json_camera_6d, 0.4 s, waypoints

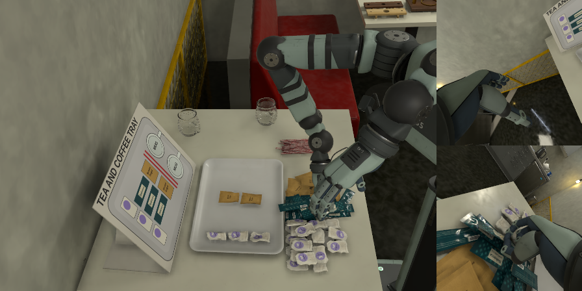R 314 184 1325, 8 74 66, -3 67 -75, 0, tips 13 34 90, 18 40 91, 5 38 54, -8 36 48. L 210 90 791, 8 74 66, 91 -33 26, 81, tips 13 10 103, 18 -89 104, 3 -89 105, -11 -90 102. Base. Camera 1065, -7 -74 -66
{"right": {"position": [0.314, 0.184, 1.325], "rotation": [0.997, -0.039, -0.069, -0.026, 0.666, -0.745], "gripper": 0.000, "thumb": [0.013, 0.034, 0.090], "index": [0.018, 0.040, 0.091], "middle": [0.005, 0.038, 0.054], "ring": [-0.008, 0.036, 0.048]}, "left": {"position": [0.210, 0.090, 0.791], "rotation": [-0.415, -0.581, 0.700, 0.907, -0.329, 0.264], "gripper": 0.081, "thumb": [0.013, 0.010, 0.103], "index": [0.018, -0.089, 0.104], "middle": [0.003, -0.089, 0.105], "ring": [-0.011, -0.090, 0.102]}, "base": [0.000, 0.000, 0.000]}

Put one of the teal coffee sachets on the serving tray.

{"right": {"position": [0.313, 0.164, 1.307], "rotation": [0.997, -0.039, -0.069, -0.025, 0.666, -0.745], "gripper": 0.000, "thumb": [0.015, 0.038, 0.088], "index": [0.017, 0.036, 0.088], "middle": [0.005, 0.037, 0.054], "ring": [-0.008, 0.035, 0.049]}, "left": {"position": [0.210, 0.090, 0.791], "rotation": [-0.415, -0.581, 0.700, 0.906, -0.330, 0.263], "gripper": 0.081, "thumb": [0.013, 0.010, 0.103], "index": [0.018, -0.089, 0.104], "middle": [0.003, -0.089, 0.105], "ring": [-0.011, -0.090, 0.102]}, "base": [0.000, 0.000, 0.000]}
